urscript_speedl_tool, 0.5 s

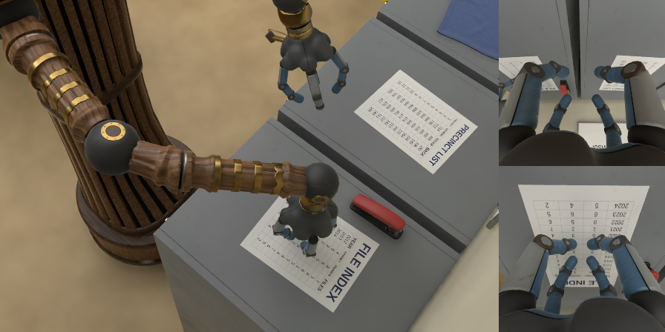R 178 1322 508, 0 100 -1, 99 0 15, 35, tips 0 -27 179, 27 0 179, 0 27 179, -27 0 179. L 213 1185 836, 32 90 -28, -3 30 95, 72, tips 0 46 179, 46 0 179, 0 -46 179, -45 0 179. Camera 1362, 3 89 46, 100 -4 0

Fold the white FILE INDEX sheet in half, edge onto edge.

speedl(in_tool([0.001, 0.000, 0.023, 0.00, 0.00, 0.00]), a=5) # right
rq_move(210) # right
set_thumb([0.000, 0.000, 0.000]) # right
set_index([0.000, 0.000, 0.000]) # right
set_middle([0.000, 0.000, 0.000]) # right
set_ring([0.000, 0.000, 0.000]) # right
speedl(in_tool([0.000, 0.000, 0.000, 0.00, 0.00, 0.00]), a=5) # left
rq_move(162) # left
set_thumb([0.000, 0.000, 0.000]) # left
set_index([0.000, 0.000, 0.000]) # left
set_middle([0.000, 0.000, 0.000]) # left
set_ring([0.000, 0.000, 0.000]) # left
